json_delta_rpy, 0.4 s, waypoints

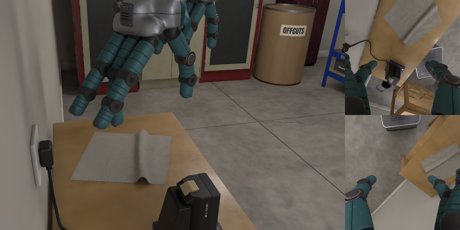R 695 -19 1126, 0 0 -100, 9 100 0, 179, tips 0 -106 232, 37 164 206, 0 101 235, -37 164 206. L 610 388 1107, 0 0 -100, -26 -97 0, 179, tips 0 106 232, 37 -164 207, 0 -101 235, -37 -164 207. Camera 271 975 1389, 41 -81 -42, -88 -46 4

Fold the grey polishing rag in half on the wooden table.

{"right": {"position": {"x": -1.5, "y": 14.8, "z": 0.1}, "rotation": {"roll": -0.1, "pitch": 0.1, "yaw": -16.5}, "grip": 0.74, "thumb": {"thumb_x": 0.0, "thumb_y": 11.1, "thumb_z": 0.0}, "index": {"index_x": 0.0, "index_y": -0.5, "index_z": 0.0}, "middle": {"middle_x": 0.0, "middle_y": -19.7, "middle_z": -0.2}, "ring": {"ring_x": 0.0, "ring_y": -0.5, "ring_z": 0.0}}, "left": {"position": {"x": 4.2, "y": -2.1, "z": 0.0}, "rotation": {"roll": 0.0, "pitch": -0.3, "yaw": -15.5}, "grip": 0.75, "thumb": {"thumb_x": 0.0, "thumb_y": -11.4, "thumb_z": -0.9}, "index": {"index_x": 0.0, "index_y": 0.5, "index_z": 0.2}, "middle": {"middle_x": 0.0, "middle_y": 18.7, "middle_z": -0.2}, "ring": {"ring_x": 0.0, "ring_y": 0.5, "ring_z": 0.2}}}
